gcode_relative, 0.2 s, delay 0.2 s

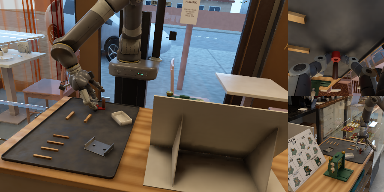R 455 -71 28, -9 46 -88, -98 -20 0, 21, tips 0 -24 176, 30 125 157, 0 21 178, -30 125 157. Base. Camera 1291 245 464, -91 -10 -39, -14 99 9

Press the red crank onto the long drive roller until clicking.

G91 G1 X-0.4 Y0.9 Z1.9 A0.0 B0.0 C0.0 S2.6
M100 (thumb) 0.0 -0.5 0.9
M100 (index) 0.0 -5.2 4.3
M100 (middle) 0.0 1.4 1.2
M100 (ring) 0.0 -4.3 2.9
